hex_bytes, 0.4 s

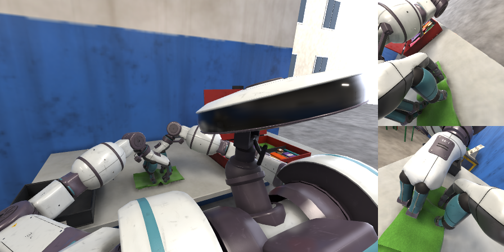R -166 516 876, 0 100 -4, -91 -2 -41, 34, tips 22 28 153, 30 82 155, 6 83 154. L -133 516 799, -3 100 8, -91 1 -41, 34, tips 21 -29 153, 30 -83 154, 6 -82 154. Base. Camera 1361, 1 28 96, 100 -2 0

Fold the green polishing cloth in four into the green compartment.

800800800800800800CF67F58218018007B28028017C4801800800800800800800D3580B7C28027FF83980080084E802800800800
